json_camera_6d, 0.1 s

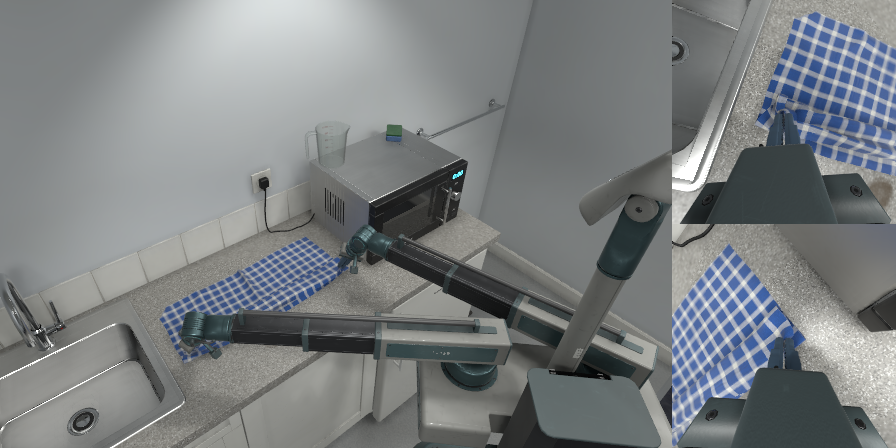R 21 150 1668, -30 45 84, 94 30 17, 2. L -439 372 1385, -30 44 84, 49 -69 54, 2. Camera 2107, 0 -78 -62
{"right": {"position": [0.021, 0.150, 1.668], "rotation": [0.172, -0.844, 0.509, 0.939, 0.296, 0.174], "gripper": 0.002}, "left": {"position": [-0.439, 0.372, 1.385], "rotation": [-0.817, -0.577, 0.010, 0.492, -0.687, 0.535], "gripper": 0.002}}

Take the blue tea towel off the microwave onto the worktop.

{"right": {"position": [0.047, 0.169, 1.642], "rotation": [0.176, -0.847, 0.502, 0.936, 0.302, 0.180], "gripper": 0.004}, "left": {"position": [-0.412, 0.394, 1.356], "rotation": [-0.815, -0.579, 0.004, 0.492, -0.689, 0.531], "gripper": 0.005}}
